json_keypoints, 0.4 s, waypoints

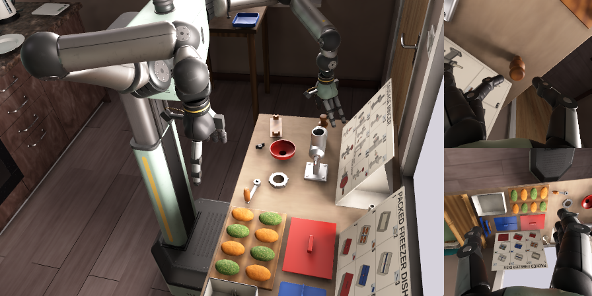R 310 -453 475, 0 0 -100, 0 100 0, 126, tips 0 -75 145, 23 74 147, 0 74 147, -23 74 147. L 542 220 122, 0 1 -100, -62 79 1, 49, tips 0 34 145, 23 -102 129, 0 -33 146, -23 -102 130. Base. Camera 619 -1113 1154, -28 69 -67, 96 27 -11
{"right": {"points": [310.0, -453.5, 594.7, 309.9, -526.4, 474.6, 309.8, -380.3, 474.8], "thumb": [0.0, -75.3, 145.1], "index": [23.0, 73.6, 146.7], "middle": [0.0, 73.6, 146.7], "ring": [-23.0, 73.6, 146.7]}, "left": {"points": [541.9, 218.5, 242.1, 521.0, 247.3, 122.4, 563.7, 192.8, 121.9], "thumb": [0.0, 34.4, 144.9], "index": [23.0, -102.3, 128.9], "middle": [0.0, -32.5, 146.4], "ring": [-23.0, -101.6, 130.1]}, "base": [0.0, 0.0, 0.000]}

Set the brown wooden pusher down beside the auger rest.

{"right": {"points": [310.1, -453.4, 594.7, 310.1, -526.4, 474.6, 309.9, -380.3, 474.7]}, "left": {"points": [541.6, 217.3, 205.8, 520.0, 245.7, 86.0, 563.0, 190.9, 85.6], "thumb": [0.0, 34.2, 144.7], "index": [23.0, -102.4, 128.8], "middle": [0.0, -32.3, 146.2], "ring": [-23.0, -103.1, 129.2]}}
